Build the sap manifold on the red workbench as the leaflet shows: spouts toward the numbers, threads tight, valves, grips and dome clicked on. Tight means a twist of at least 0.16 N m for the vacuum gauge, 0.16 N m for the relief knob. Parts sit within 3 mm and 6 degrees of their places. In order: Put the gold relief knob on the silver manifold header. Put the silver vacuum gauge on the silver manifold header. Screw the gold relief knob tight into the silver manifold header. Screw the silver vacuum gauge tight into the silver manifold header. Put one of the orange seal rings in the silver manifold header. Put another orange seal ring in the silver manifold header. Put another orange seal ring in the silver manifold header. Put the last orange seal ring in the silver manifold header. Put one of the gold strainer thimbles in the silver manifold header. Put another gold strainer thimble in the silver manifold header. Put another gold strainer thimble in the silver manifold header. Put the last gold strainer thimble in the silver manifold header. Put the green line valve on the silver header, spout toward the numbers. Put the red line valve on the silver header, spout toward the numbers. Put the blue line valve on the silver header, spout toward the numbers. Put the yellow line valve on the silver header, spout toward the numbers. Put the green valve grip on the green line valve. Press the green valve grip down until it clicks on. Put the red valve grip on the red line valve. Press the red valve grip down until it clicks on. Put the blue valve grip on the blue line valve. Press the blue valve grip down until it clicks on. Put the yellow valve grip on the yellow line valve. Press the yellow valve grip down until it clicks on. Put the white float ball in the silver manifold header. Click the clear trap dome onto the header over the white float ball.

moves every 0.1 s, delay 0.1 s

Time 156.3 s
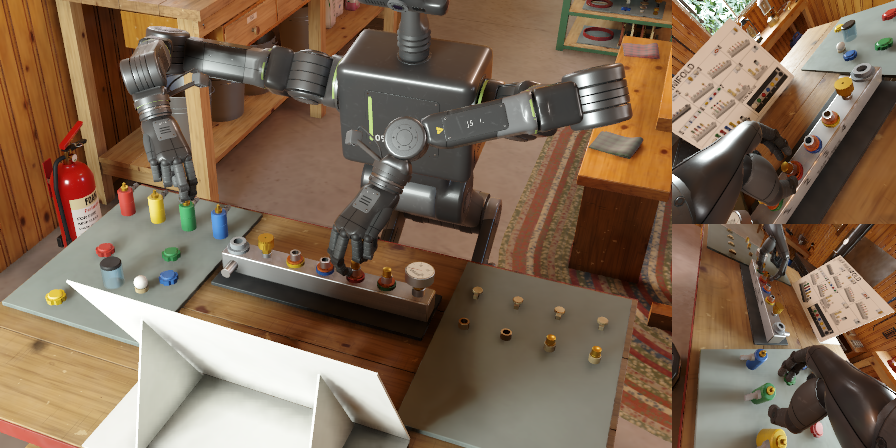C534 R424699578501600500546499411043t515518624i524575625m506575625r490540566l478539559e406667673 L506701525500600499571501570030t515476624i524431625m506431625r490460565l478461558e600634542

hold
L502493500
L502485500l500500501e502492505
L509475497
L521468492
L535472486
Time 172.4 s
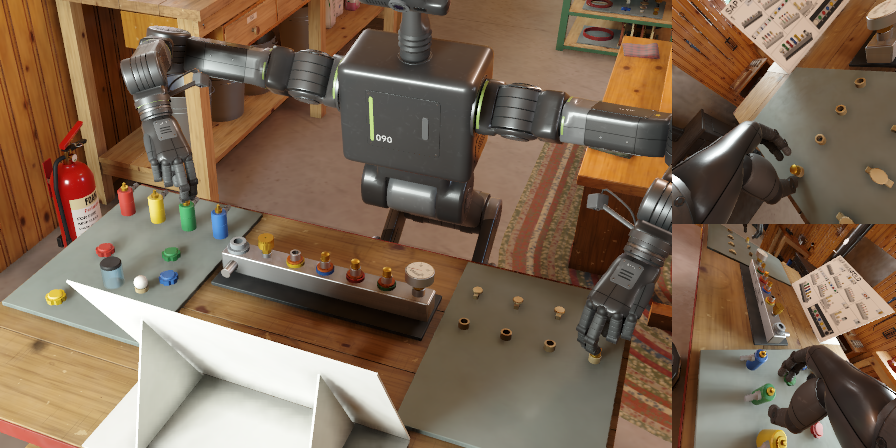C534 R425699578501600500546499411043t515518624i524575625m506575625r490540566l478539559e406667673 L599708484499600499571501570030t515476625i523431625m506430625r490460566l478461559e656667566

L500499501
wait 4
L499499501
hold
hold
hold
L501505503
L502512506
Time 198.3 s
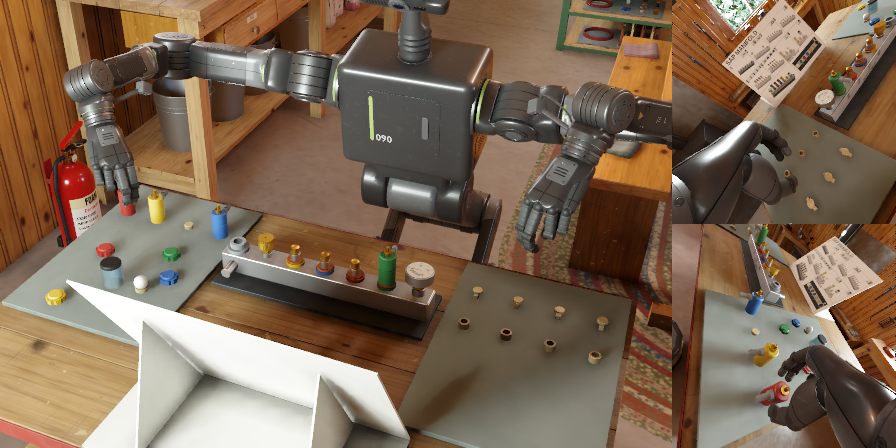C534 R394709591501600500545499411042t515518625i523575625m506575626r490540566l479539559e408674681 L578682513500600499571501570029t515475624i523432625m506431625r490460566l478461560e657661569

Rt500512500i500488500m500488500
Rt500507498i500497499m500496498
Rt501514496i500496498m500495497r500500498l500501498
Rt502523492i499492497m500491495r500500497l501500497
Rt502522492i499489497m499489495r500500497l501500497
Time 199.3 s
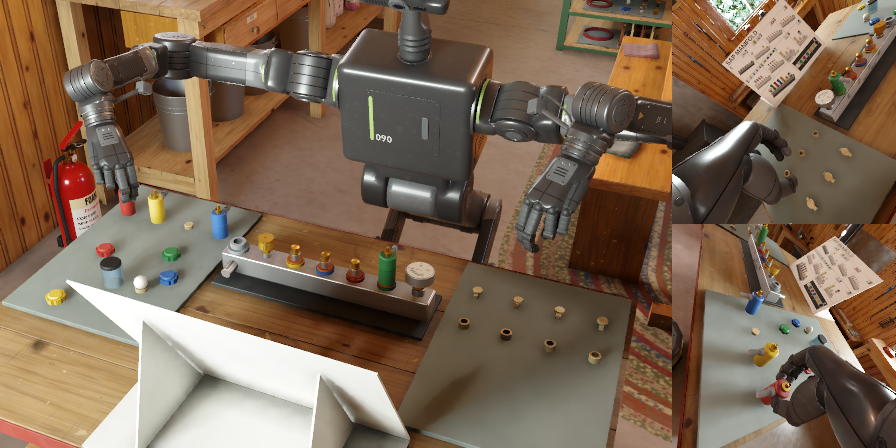C534 R394709591501600500545499411021t515529624i523565625m506565625r490539561l479539555e408674681 L578682513500600499571501570029t515475624i523432625m506431625r490460566l478461560e657661569

R501493501r500501498l500501498
R501484500
R504471498
R510459494r500501499l500501499
R520454488
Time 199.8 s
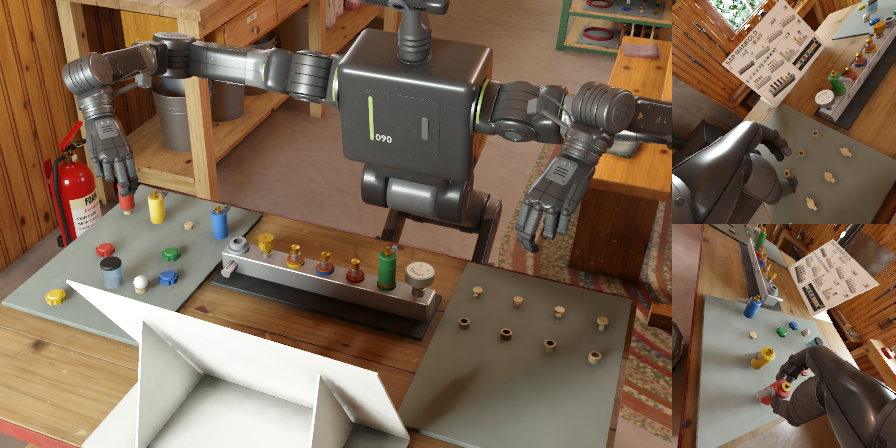C534 R394703590501600500545499411021t515529624i523565625m506565625r490540558l479540552e408673680 L578682513500600499571501570029t515475624i523432625m506431625r490460566l478461560e657661569

R531457482e497483483
R540467477t501522492r499501499l500501499e498482483
R545475474e498481482
R548484472e498483480
R550488470499500499500r500502499e499481477
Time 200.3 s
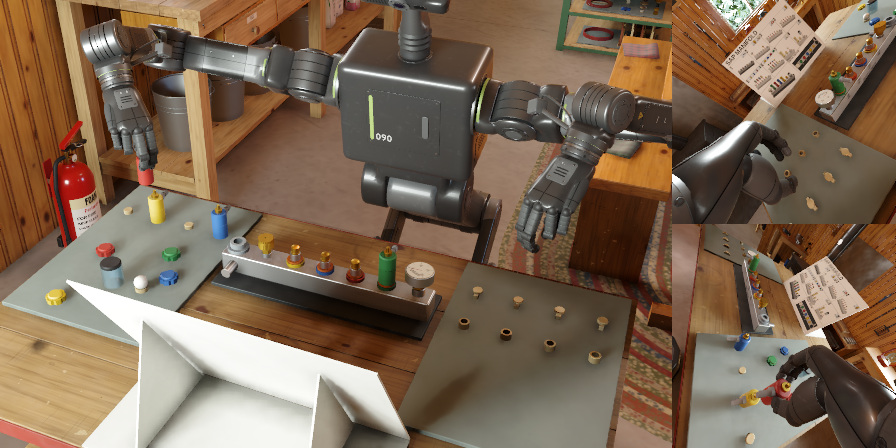C534 R412684580501600500545500411021t515529624i523565625m506565625r490542556l478542551e406663670 L578682513500600499571501570029t515475624i523432625m506431625r490460566l478461560e657661569

R550493470
R550497471
R551500471
R552501471e503481469
R551500470e506478465
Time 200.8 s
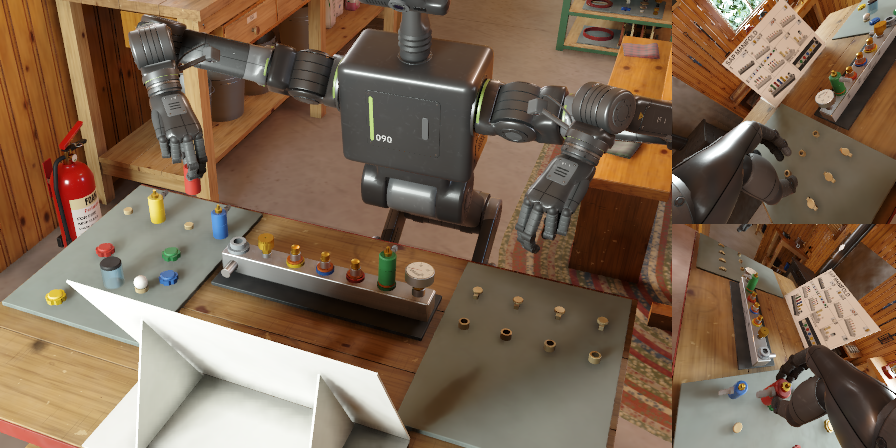C534 R435682566501600499545499411021t515529624i523565625m506565625r490543556l478542550e406656659 L578682513500600499571501570029t515475624i523432625m506431625r490460566l478461560e657661569

R551499470e509476463
R550500471499500499500e511478462
R550499471e514479461
R550499471e517479460
R550499471e520481458
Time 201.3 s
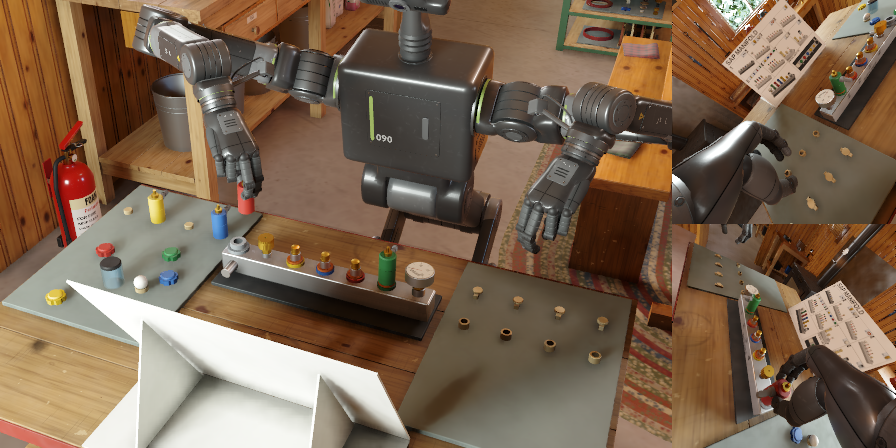C534 R463683549502600499545498411021t515529624i523565625m506565625r490543556l478542550e413642636 L578682513500600499571501570029t515475624i523432625m506431625r490460566l478461560e657661569

R551499471498500500500e524481458
R551500472e527483458
R550501472e530485459
R549500471499500499500e533487459
R546500473e533490463
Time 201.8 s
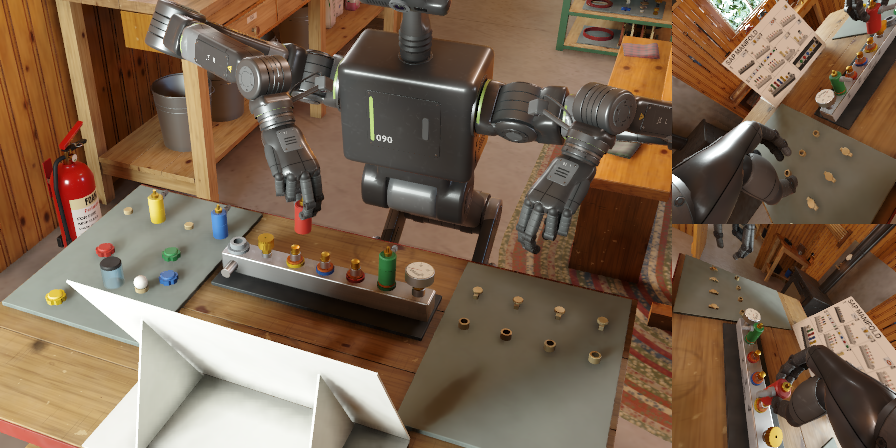C534 R488683534502600498546497411021t515529624i523565625m506565625r490543556l478542550e427634614 L578682513500600499571501570029t515475624i523432625m506431625r490460566l478461560e657661569

R540499477e531492469
R531501483
R520505489
R510507495
R503507499
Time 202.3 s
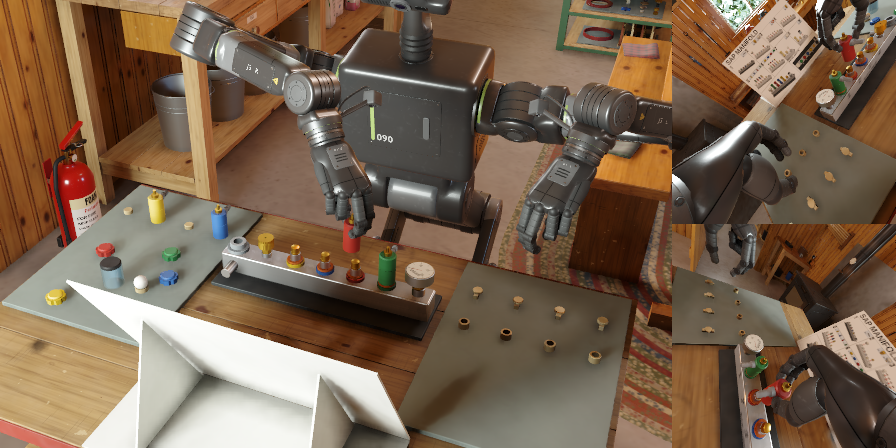C534 R504685525502600498546497411021t515529624i523565625m506565625r490543556l478542550e438632604 L579682513499600499571501570029t515475624i523432625m506431625r490460566l478461560e657661569

R499505501
R499504501
hold
Rt501521493
hold
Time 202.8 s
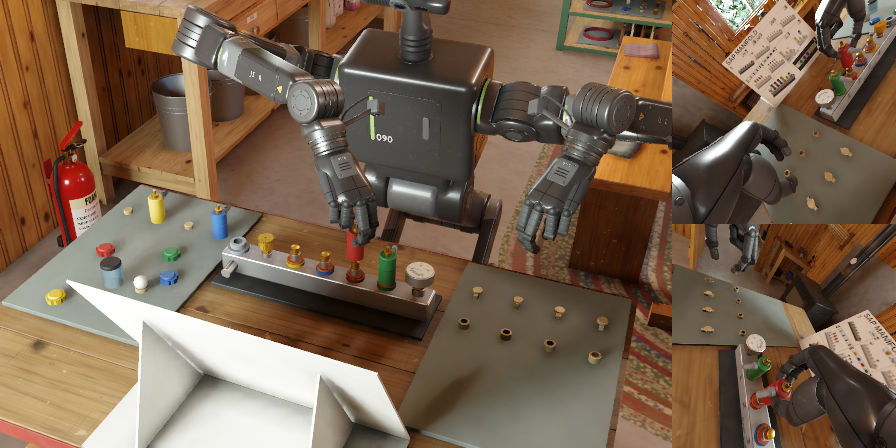C534 R505688524503600497546496411021t515529624i523565625m506565625r490543556l478542550e438633603 L578682513499600499571501570029t515475624i523432625m506431625r490460566l478461560e657661569

R499499502
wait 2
R499500502498499499500
R498502503497498498500
R498504503497498498500
R499505501
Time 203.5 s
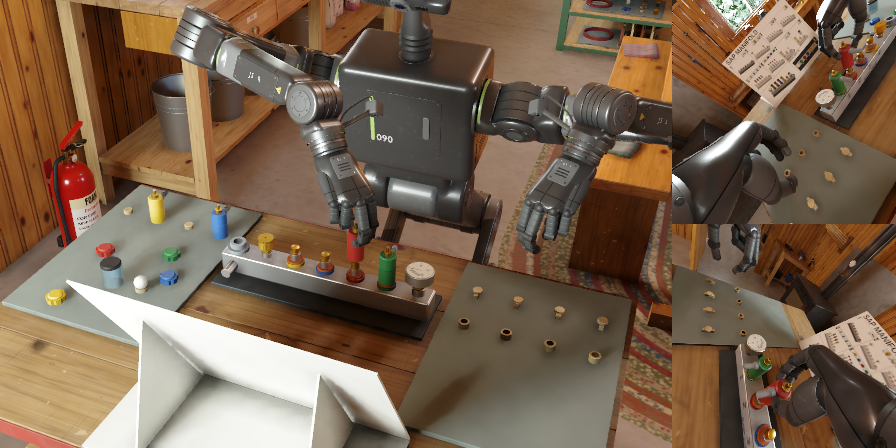C534 R505689524504600495547494412021t515529624i523565625m506565625r490543556l478542550e436634604 L579682513499600499571501570029t515475624i523432625m506431625r490460566l478461560e657661569

R500505501
R500505501
R499505502
R499505501
R499505501
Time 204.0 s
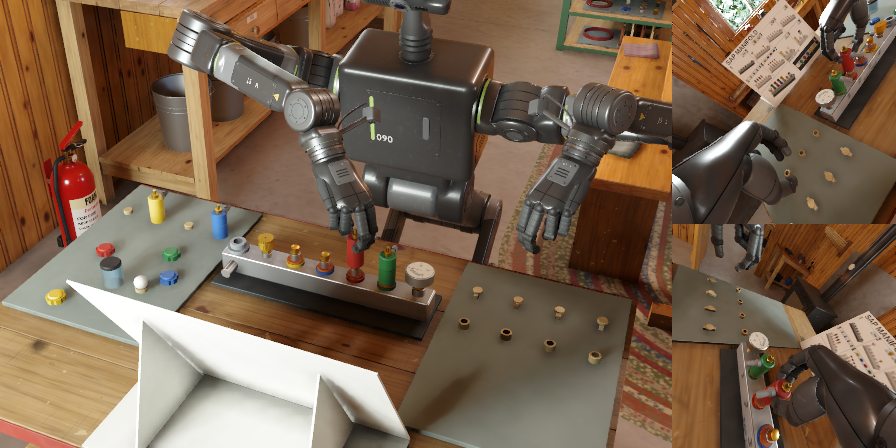C534 R505691524505600494547493412021t515529624i523565625m506565625r490543556l478542550e436635603 L579682513499600499571501570029t515475624i523432625m506431625r490460566l478461560e657661569

R500505501
R500505502
R500505501
R499505502e502499499
R499499501500500500500e501500499
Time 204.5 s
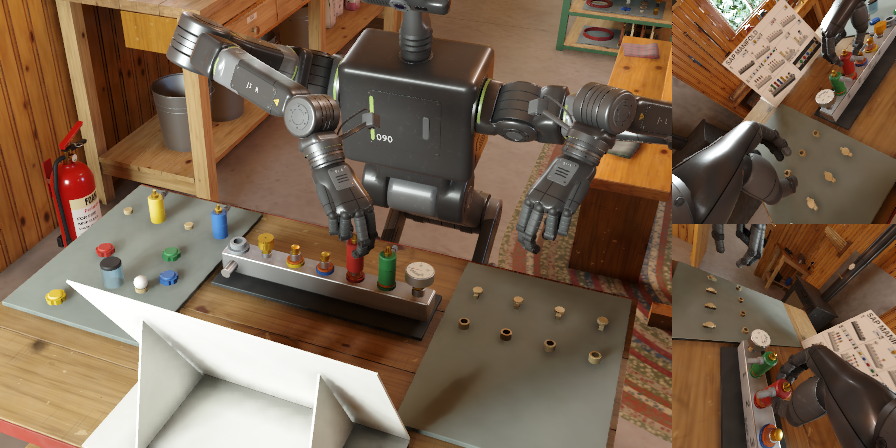C534 R505694524505600494547492412021t515529624i523565625m506565625r490543556l478542550e435636603 L578682513499600499571501570029t515475624i523432625m506431625r490460566l478461560e657661569

hold
R500499501
hold
hold
hold
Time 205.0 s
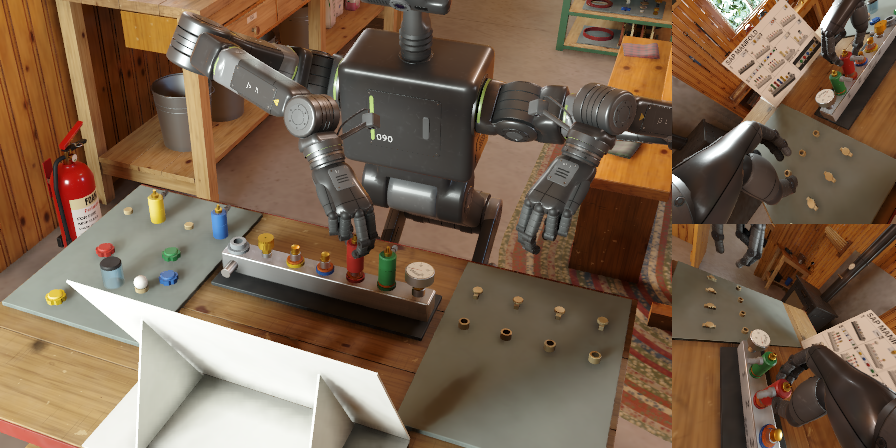C534 R505694524505600494547492412021t515529624i523565625m506565625r490543556l478542550e435636603 L578682513499600499571501570029t515475624i523432625m506431625r490460566l478461560e657661569

R499499502
R499498502501500500500
R499497502
R500497502
R501497502
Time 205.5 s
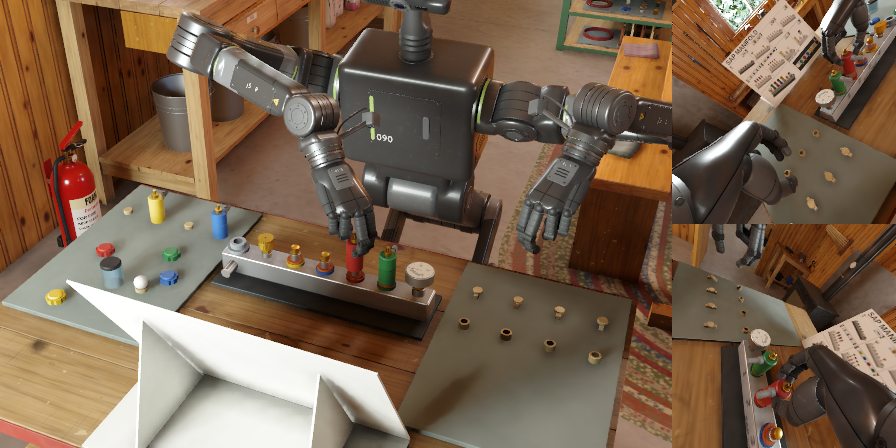C534 R505693524505600495547493412021t515529624i523565625m506565625r490543556l478542550e435636603 L578682513499600499571501570029t515475624i523432625m506431625r490460566l478461560e657661569

R500500503
R500503502
R499505502
R500505501
R499504501
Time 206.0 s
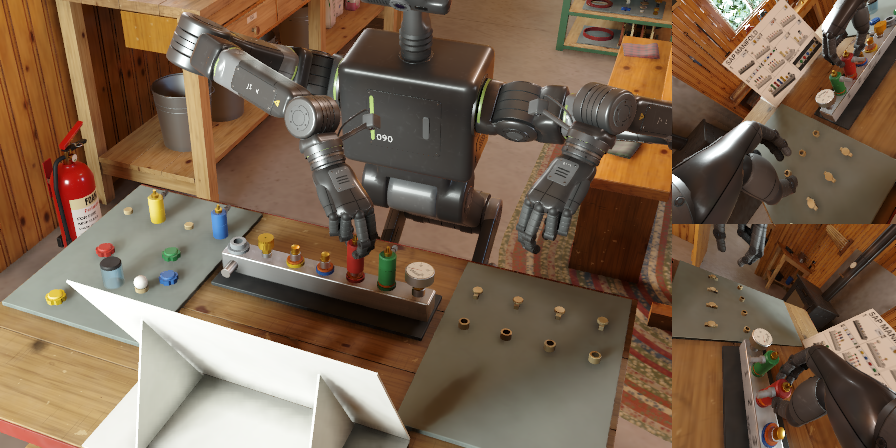C534 R505695525505600495547493412021t515529624i523565625m506565625r490543556l478542550e435636603 L578682513499600499571501570029t515475624i523432625m506431625r490460566l478461560e657661569

R499503501
R499503501
R500503502
R500503502
R499504501t501521494i498488496m500488495
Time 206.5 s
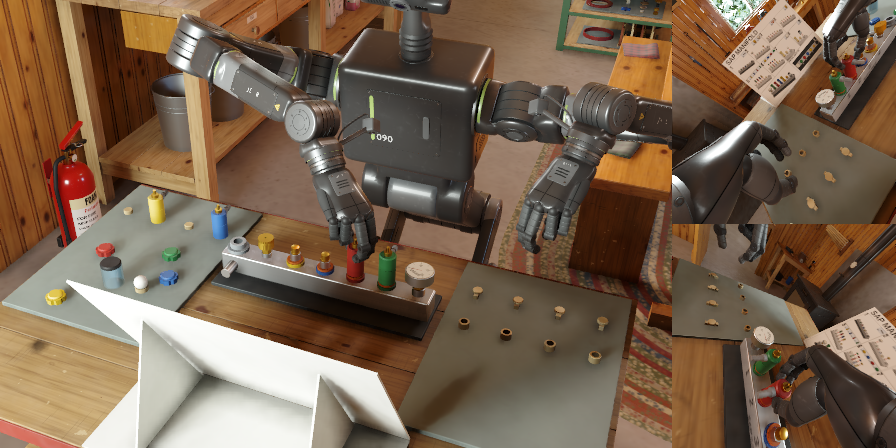C534 R505696525505600494547493412021t515529624i523565625m506565625r490543556l478542550e435637602 L578682513499600499571501570029t515475624i523432625m506431625r490460566l478461560e657661569

R499504501
R499499501500500500500
hold
R499499502
hold
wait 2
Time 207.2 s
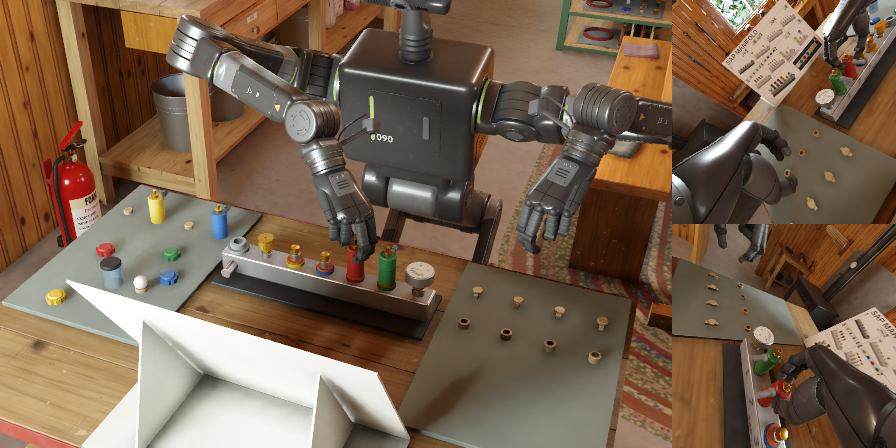C534 R505696524505600494547493412021t514529624i523565625m506565625r490543556l478542550e435637602 L579682513499600499571501570029t515475624i523432625m506431625r490460566l478461560e657661569

Rt501517495i499491497m500491496
Rt500507499i500496499m500496499
Rt500499500i500501500m500501500
hold
Rt500498500i499501500m500501500
Rt500498500i500502500m500501500
Rt500494500i500505500m500505500r500499501l500500501
Rt500491500i500510500m500509499r500498504l500498504
Ri500507500m500507499r500499503l501497504
Rt501496500i500502500m500503500r500499506l500499503
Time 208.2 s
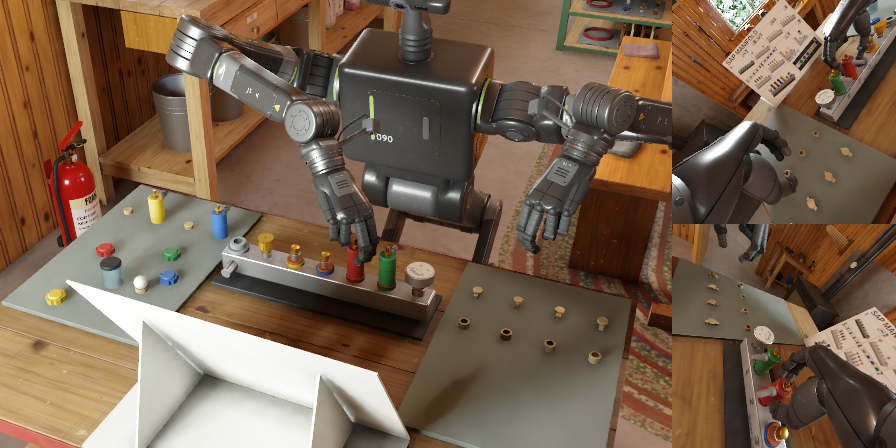C534 R505697525505600494547493412039t514520624i523575625m506574625r490542558l478541553e435637602 L578682513499600499571501570029t515475624i523432625m506431625r490460566l478461560e657661569

Rl500500502
Rl500500502
Rr500500502
Rr500500502l501500502
R500498501r500500502
R500490502l500500502
R499480502r500499501l500500502
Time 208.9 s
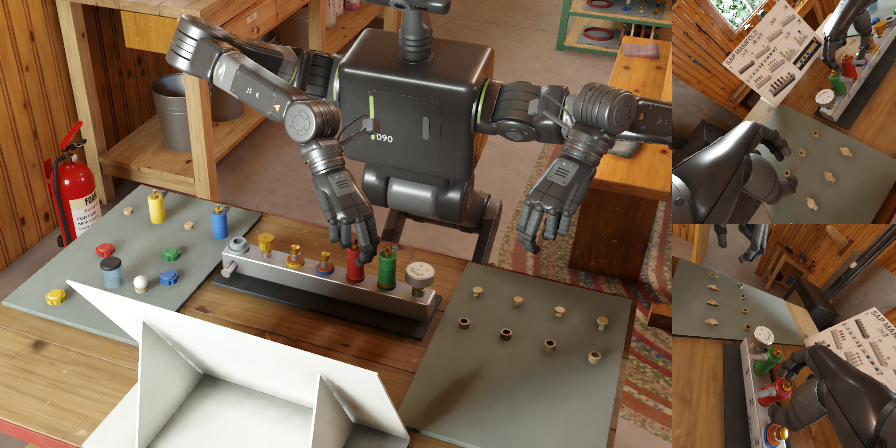C534 R505696524505600494547493412042t515518624i523575625m506575625r490541565l479540557e435637602 L578682513499600499571501570029t515475624i523432625m506431625r490460566l478461560e657661569

R495467505
R490458508
R478462517501500500500e488489522
R466475525501500501500
R458493532501500501500
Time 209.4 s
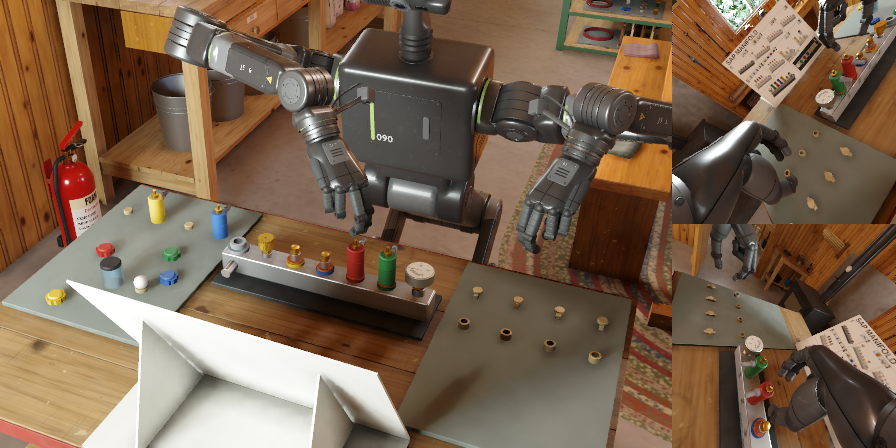C534 R501682527505600495547493412042t515518624i523575625m506575625r490540566l478540559e433634608 L579682513499600499571501570029t515475624i523432625m506431625r490460566l478461560e657661569

R455506533501500501500
R454513533502501501500e470515538
R455513533e472516541
R456513533502500501500e473519543
R455513533e477521542
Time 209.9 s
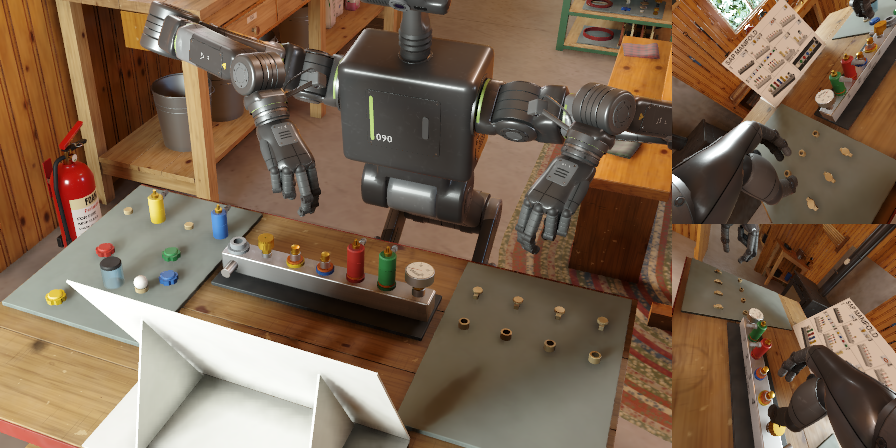C534 R479684543503600496546495412042t515518624i523575625m506575625r490540566l478540559e417639627 L578682513499600499571501570029t515475624i523432625m506431625r490460566l478461560e657661569

R454514533502500501500
R455513533
R456513533501501501500
R457513533501501501500
R461511530
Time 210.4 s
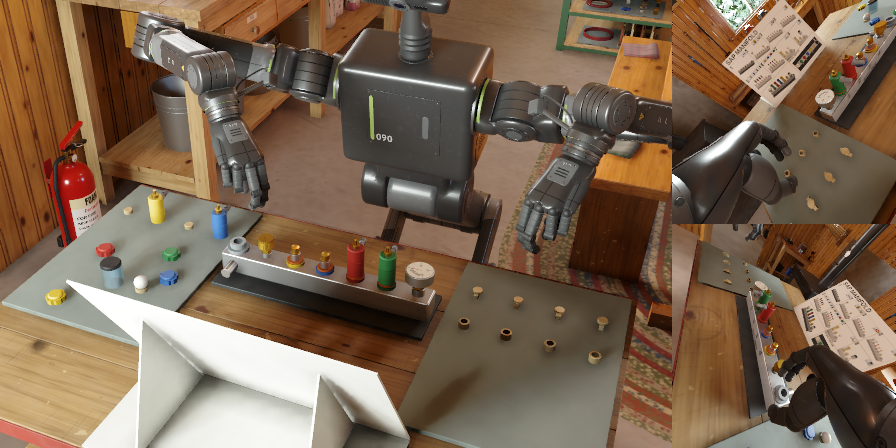C534 R455691561502600498546497411042t515518624i523575625m506575625r490540566l478540559e406654653 L578682513499600499571501570029t515475624i523432625m506431625r490460566l478461560e657661569

R466510525502500501500
R476509517
R486510510
R494510506
R498507502
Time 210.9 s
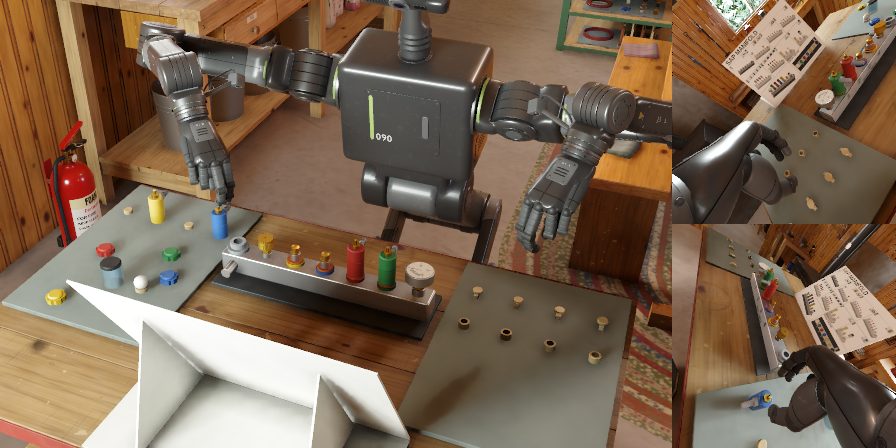C534 R442697570501600499546499411042t515518624i523575625m506575625r490540566l478540559e405662664 L578682513499600499571501570029t515475624i523432625m506431625r490460566l478461560e657661569

R500504501
R500502500e501497499
hold
hold
hold
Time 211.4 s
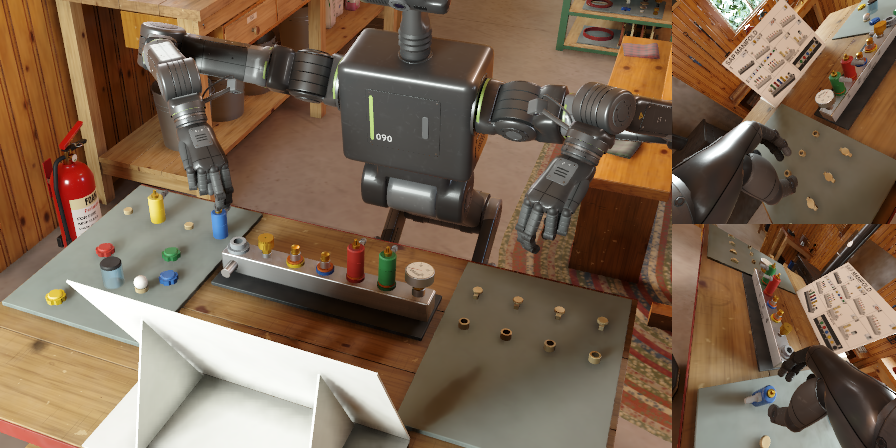C534 R442699570501600500546499411042t515518624i523575625m506575625r490540566l478540559e405661664 L578682513500600499571501570029t515475624i523432625m506431625r490460566l478461560e657661569

R500500501
hold
R501503501
R502509502
R502515502
R501518502
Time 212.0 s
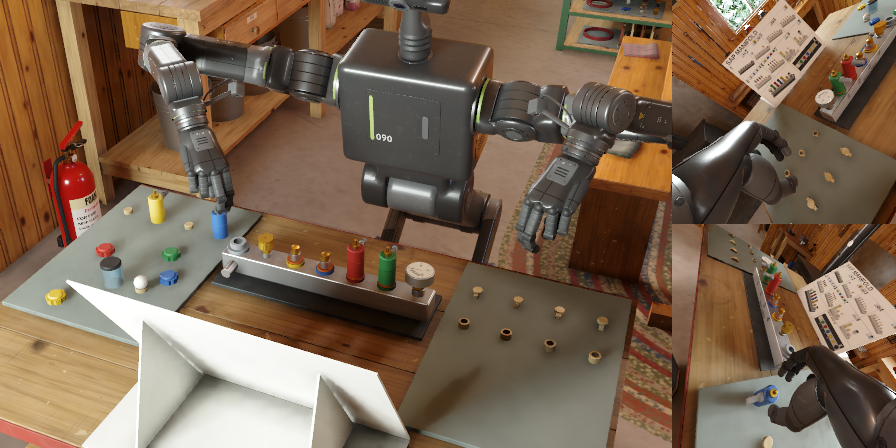C534 R442702571501600500546499411042t515518624i523575625m506575625r490540566l478540559e405662664 L578682513499600499571501570029t515475624i523432625m506431625r490460566l478461560e657661569

R500517501
R500513501
R500508501
hold
hold
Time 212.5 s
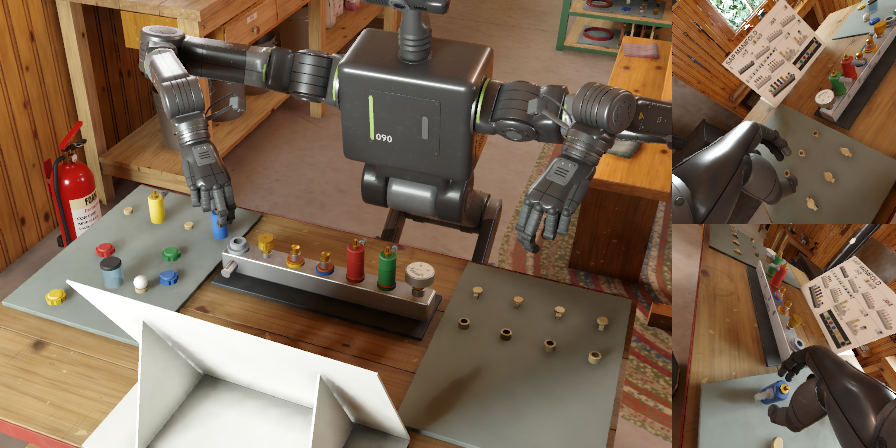C534 R442708571501600500546499411042t515518624i523575625m506575625r490540566l478540559e405664665 L578682513500600499571501570029t515475624i523432625m506431625r490460566l478461560e657661569

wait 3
R500499501
hold
hold
Rt500505500i500495500m500495500
R500499501t500511500i500490500m500489500
Rt500512500i500488500m500488500
Rt500503499i500499499m500498499
Rt501509498i500496499m500496498r500500499l501500499
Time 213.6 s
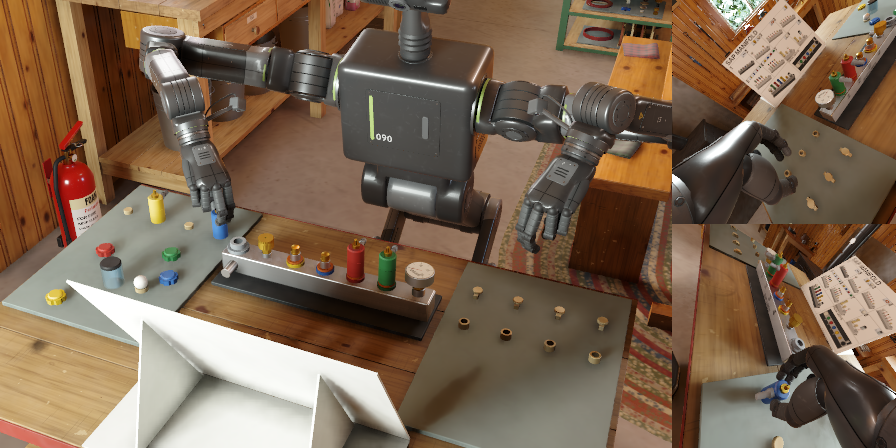C534 R442708571501600500546499411024t515527625i524565626m506566626r490540566l478540559e405665665 L578682513499600499571501570029t515475624i523432625m506431625r490460566l478461560e657661569

Rt501519494i499492497m500493496r500500497l501500497
Rt502523493i499488497m500489496
Rr500500497l500500498
Ri498488497m499488496r500500497l500500498
Rl500500498
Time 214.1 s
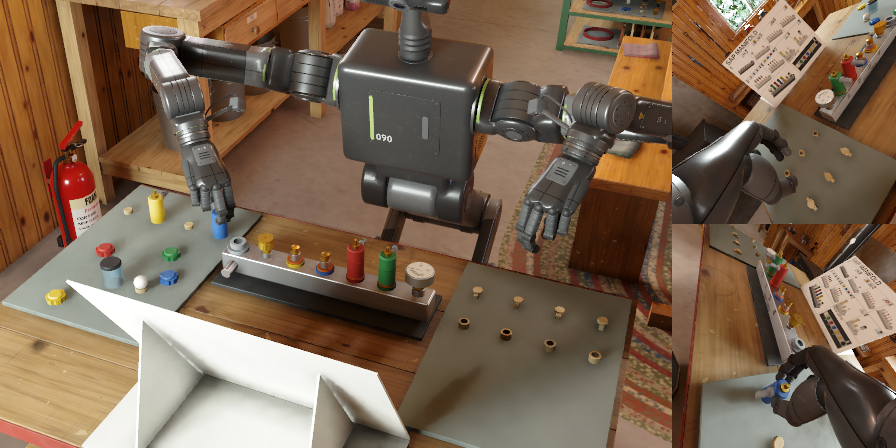C534 R442708571501600500546499411021t515529624i524565625m506565625r490540562l479540556e405665665 L578682513500600499571501570029t515475624i523432625m506431625r490460566l478461560e657661569

Rr500500497l501501498
Rt502522492m500490496l501501498
Rr500501497l500501498
hold
R500494500l500500498
R500485500r500501499l500501498
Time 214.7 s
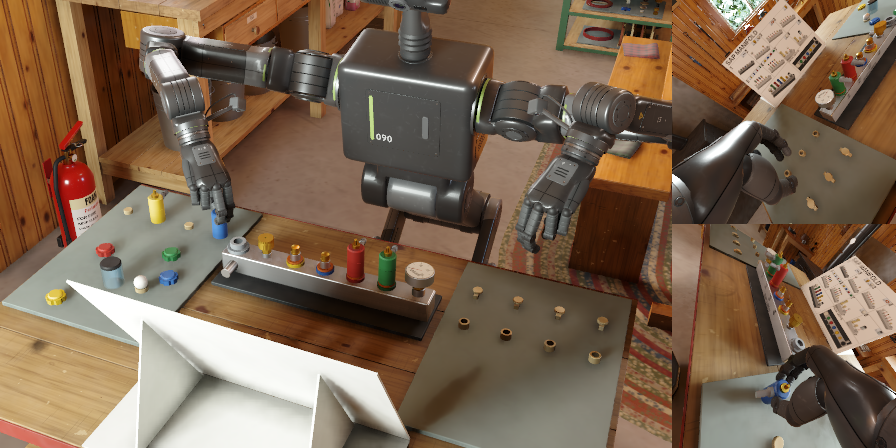C534 R442708571501600500546499411021t516529624i523565625m505565625r490541558l479541552e405664665 L578682513500600499571501570029t515475624i523432625m506431625r490460566l478461560e657661569

R505473496
R513461489e502479481
R524458480t501521493r499501499e503471471
R533463472e506467461
R540474467499500500500e509469456
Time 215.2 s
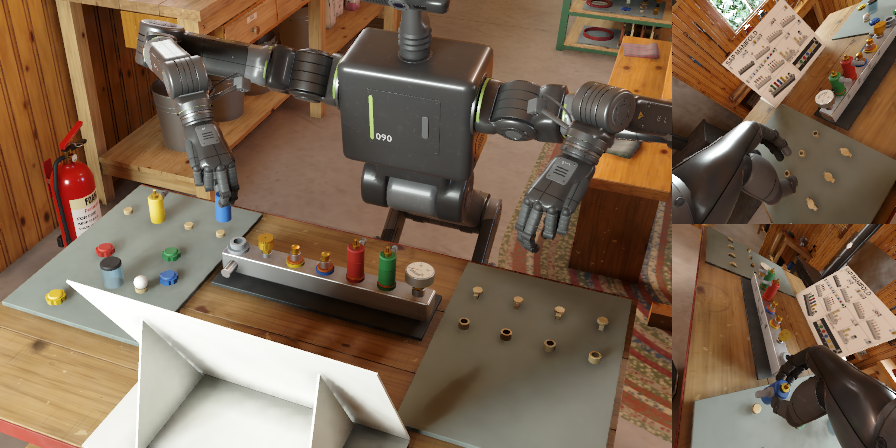C534 R448693566501600500546499411021t516529624i523565625m505565625r490542556l478542551e406654655 L578682513500600499571501570029t515475624i523432625m506431625r490460566l478461560e657661569

R544482464e512472453
R545489464499500499500e516474452
R546492463
R545493463
R546493464498500499500e526482453
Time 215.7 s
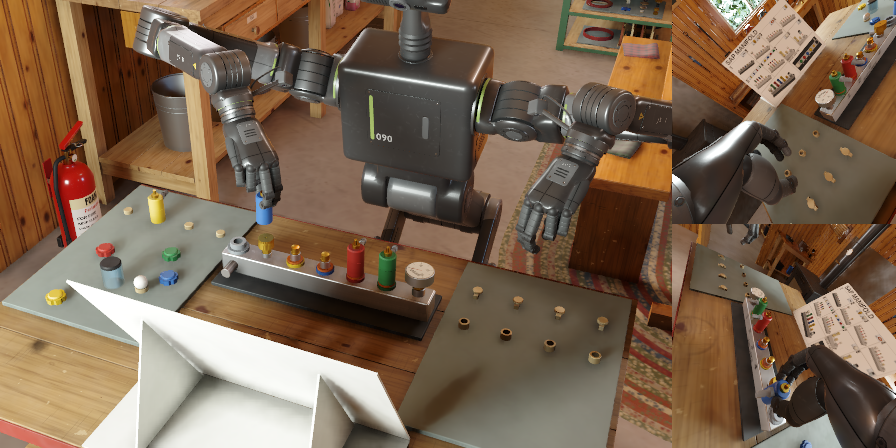C534 R470686547501600499546499411021t516529624i523565625m505565625r490542556l478542551e415642630 L578682513500600499571501570029t515475624i523432625m506431625r490460566l478461560e657661569

R544493466e529483456
R540494469e528486462
R531497475e524490470
R521502484e516497479
R511506492499501499500
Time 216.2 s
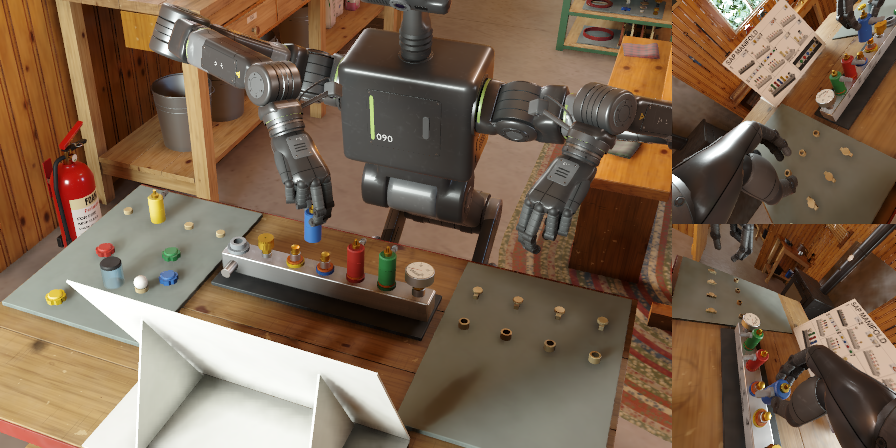C534 R490684531502600498546497411021t516529624i523565625m505565625r490542556l478542551e427635613 L579682513499600499571501570029t515475624i523432625m506431625r490460566l478461560e657661569

R504506497
R500505500
R499503501499500500500
R500502502
hold
